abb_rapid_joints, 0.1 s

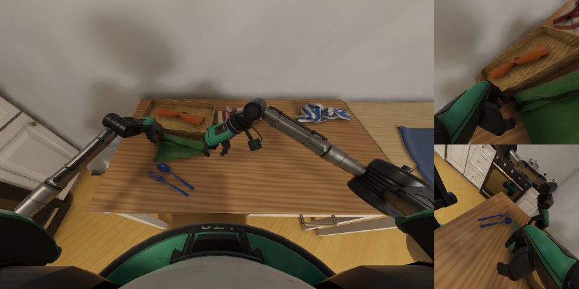R joints 43 34 -56 107 77 -70 -40, 374 6 924, -1 4 -100, -8 100 4, 22, tips 15 21 124, 15 73 126, 6 43 74, -10 40 66, -21 39 60. L joints 14 47 -24 107 27 -61 32, 500 274 868, 4 0 -100, -100 1 -4, 19, tips 15 -23 124, 15 -71 126, 6 -43 75, -10 -40 66, -21 -39 60. Torso joints 330. Base. Head 0 52. Camera 95 0 1376, 58 0 -82, 0 -100 0
T_ROB_R: MoveAbsJ [43.1,33.8,-55.9,107.1,76.6,-70.4,-39.6], vmax, fine, tool0;
T_ROB_R: g_MoveTo 22.5;
T_ROB_R: Set_thumb [15.0,20.6,124.4];
T_ROB_R: Set_index [15.2,72.7,125.5];
T_ROB_R: Set_middle [6.3,43.5,74.2];
T_ROB_R: Set_ring [-9.7,40.2,66.3];
T_ROB_R: Set_little [-21.4,39.3,59.5];
T_ROB_L: MoveAbsJ [13.5,46.8,-23.6,106.5,27.5,-60.6,32.2], vmax, fine, tool0;
T_ROB_L: g_MoveTo 19.2;
T_ROB_L: Set_thumb [15.3,-22.7,124.3];
T_ROB_L: Set_index [14.8,-70.6,125.5];
T_ROB_L: Set_middle [6.2,-43.2,74.5];
T_ROB_L: Set_ring [-9.7,-39.8,66.4];
T_ROB_L: Set_little [-21.5,-39.0,60.0];
Set_torso [330.1];
Set_base [0.0,0.0,0.0];
Set_head [-0.1,51.9];

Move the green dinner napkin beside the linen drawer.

T_ROB_R: MoveAbsJ [43.0,33.9,-55.9,107.2,76.6,-70.3,-39.5], vmax, fine, tool0;
T_ROB_R: g_MoveTo 22.8;
T_ROB_R: Set_thumb [15.3,20.1,124.8];
T_ROB_R: Set_index [15.2,72.4,125.7];
T_ROB_R: Set_middle [6.2,43.4,73.9];
T_ROB_R: Set_little [-21.6,39.3,59.5];
T_ROB_L: MoveAbsJ [13.6,45.7,-24.3,105.2,26.5,-59.6,32.2], vmax, fine, tool0;
T_ROB_L: g_MoveTo 9.9;
T_ROB_L: Set_thumb [15.3,-27.7,123.8];
T_ROB_L: Set_index [15.8,-65.2,125.0];
T_ROB_L: Set_middle [6.1,-43.2,73.6];
T_ROB_L: Set_ring [-9.7,-40.8,65.4];
T_ROB_L: Set_little [-21.4,-39.1,59.1];
Set_base [0.1,0.1,0.0];
Set_head [0.0,51.9];
